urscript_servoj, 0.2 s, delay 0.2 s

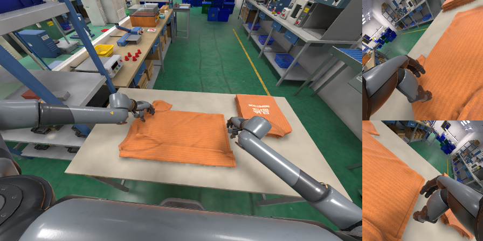R joints 4 54 -32 122 18 -65 51, 514 -239 94, 1 0 -100, 100 1 1, 52, tips 17 12 124, 27 81 125, 6 81 124, -16 81 121. L joints 68 79 -101 110 44 -20 51, 576 250 98, 1 0 -100, -89 46 -1, 53, tips 17 -12 124, 27 -81 125, 6 -81 124, -16 -81 121. Torso joints 714. Base. Head 5 52. Camera 122 7 662, 61 5 -79, 9 -100 0
servoj([0.0770, 0.9351, -0.5567, 2.1304, 0.3127, -1.1270, 0.8886]) # right
rq_move(116) # right
set_thumb([0.017, 0.012, 0.124]) # right
set_index([0.027, 0.081, 0.125]) # right
set_middle([0.006, 0.081, 0.124]) # right
set_ring([-0.016, 0.081, 0.121]) # right
servoj([1.1801, 1.3798, -1.7689, 1.9114, 0.7660, -0.3444, 0.8915]) # left
rq_move(115) # left
set_thumb([0.017, -0.012, 0.124]) # left
set_index([0.027, -0.081, 0.125]) # left
set_middle([0.006, -0.081, 0.124]) # left
set_ring([-0.016, -0.081, 0.121]) # left
set_torso([0.714])
set_base([0.000, 0.000, 0.0000])
set_head([0.0877, 0.9091])

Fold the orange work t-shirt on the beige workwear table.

servoj([0.0668, 0.9418, -0.5514, 2.1455, 0.3126, -1.1318, 0.8914]) # right
set_ring([-0.015, 0.081, 0.121]) # right
servoj([1.1745, 1.3937, -1.7634, 1.9289, 0.7509, -0.3481, 0.9009]) # left
set_index([0.027, -0.082, 0.125]) # left
set_ring([-0.016, -0.082, 0.121]) # left
set_base([0.053, 0.000, -0.0016])
set_head([0.0859, 0.9084])
